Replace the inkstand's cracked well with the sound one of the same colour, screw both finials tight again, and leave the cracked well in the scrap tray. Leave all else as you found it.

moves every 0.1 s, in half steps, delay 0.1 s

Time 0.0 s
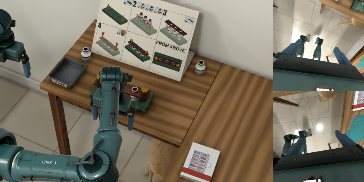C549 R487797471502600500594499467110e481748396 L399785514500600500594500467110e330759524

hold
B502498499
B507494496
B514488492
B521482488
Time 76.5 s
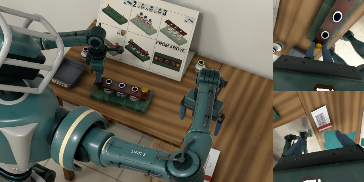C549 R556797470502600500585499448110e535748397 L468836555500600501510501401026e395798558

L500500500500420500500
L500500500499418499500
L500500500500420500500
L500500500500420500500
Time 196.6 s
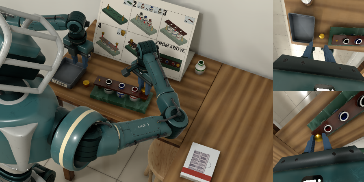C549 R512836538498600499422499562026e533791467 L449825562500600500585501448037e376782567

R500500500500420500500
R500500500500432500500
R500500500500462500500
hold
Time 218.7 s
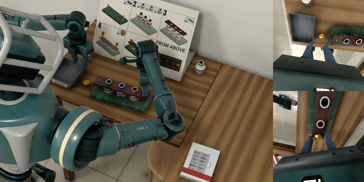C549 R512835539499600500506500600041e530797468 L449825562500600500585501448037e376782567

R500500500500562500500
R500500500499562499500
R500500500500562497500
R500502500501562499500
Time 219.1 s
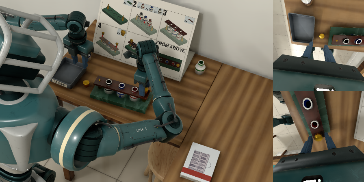C549 R512835540500600500551500586041e528800469 L449825562500600500585501448037e376782567

R500500500500562500500
R500500500500562500500
R500500500500562500500
R500500500499562499500
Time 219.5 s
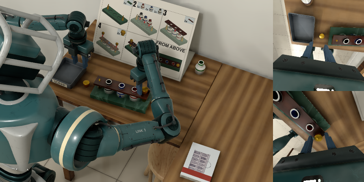C549 R513836540501600500587499550041e527803469 L449825562500600500585501448037e376782567

R500500500499562499500
R500500500501564499500
R500500500501562499500
R500500500500562500500
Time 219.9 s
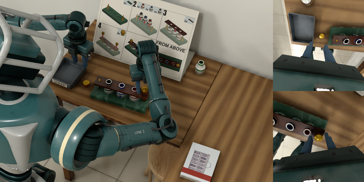C549 R513835540502600500599498511041e525805469 L449825562500600500585501448037e376782567

R500502500500554500500
R500502500499530499500
R500498500500510500500
hold
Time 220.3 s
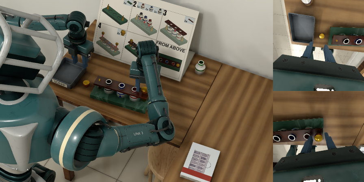C549 R513836539502600499598498480041e523807470 L449825562500600500585501448037e376782567

R500500500
hold
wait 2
R500500500500500500497
hold
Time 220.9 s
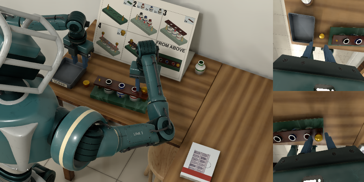C549 R513836540502600499598498480041e523807470 L449825562500600500585501448037e376782567

R500500500500500500497
hold
R500500500500500500497
hold
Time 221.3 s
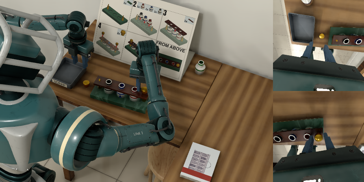C549 R513836540502600499598498480032e523807470 L449825562500600500585501448037e376782567

R500500500500500500497
hold
R500500500500500500497
hold
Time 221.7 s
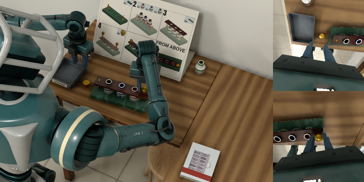C549 R513836540502600499598498480026e523807470 L449825562500600500585501448037e376782567

R500500500500500500497
hold
R500500500500500500497
R500500500500500500497
R500500500500500500497
hold
R500500500500500500497
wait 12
R500500500500496500500
R500500500500484500500
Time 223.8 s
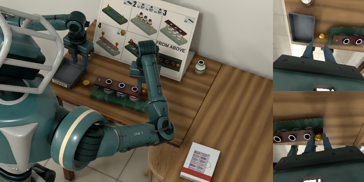C549 R513836540501600499598498480026e523807470 L449825562500600500585501448037e376782567

R500500500500474500500
R500500500500470500500
R500500500500468500500
R500500500500468500500
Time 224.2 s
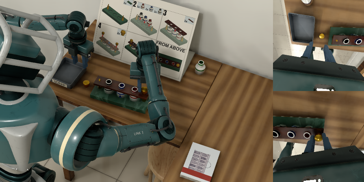C549 R513836540502600500600498499026e524806469 L449825562500600500585501448037e376782567

R500500500500470500500
R500500500500470500500
R500500500500468500500
R500500500500468500500
